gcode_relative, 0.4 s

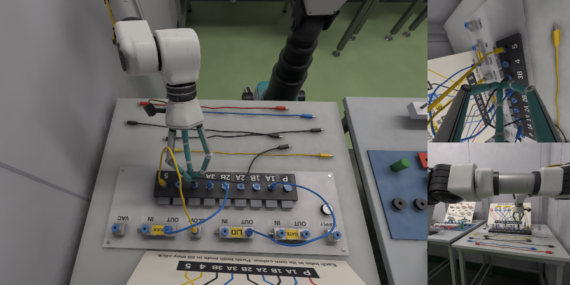R 591 -440 105, 58 0 -82, -55 74 -39, 0, tips 0 -3 200, 3 4 200, -5 6 200. Base. Camera 762 -381 654, -43 0 -90, 3 100 -1

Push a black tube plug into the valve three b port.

G91 G1 X0.6 Y0.0 Z3.3 A0.0 B0.0 C0.0 S24.4
M100 (thumb) 0.0 5.1 -4.0
M100 (index) -7.3 -4.1 -5.1
M100 (middle) 7.1 -4.1 -5.1
